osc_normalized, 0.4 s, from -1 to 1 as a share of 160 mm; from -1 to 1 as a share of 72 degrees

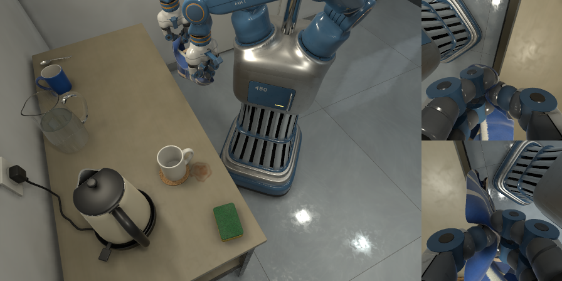R 207 -355 1004, -7 7 -99, -49 86 10, 0, tips 0 -7 111, 16 8 114, -16 9 114. L 352 -210 1004, 0 0 -100, 87 -49 0, 0, tips 0 8 111, 18 -6 114, -16 -7 114. Camera 951 52 1584, -51 -22 -83, -33 94 -4

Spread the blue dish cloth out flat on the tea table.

[-0.023, -0.001, 0.014, 0.023, -0.018, 0.266, 0.99, 0.000, 0.000, 0.000, 0.000, 0.000, 0.000, 0.000, 0.000, 0.000, 0.003, 0.021, 0.016, 0.006, 0.002, -0.259, 1.00, 0.000, 0.000, 0.000, 0.000, 0.000, 0.000, 0.000, 0.000, 0.000]
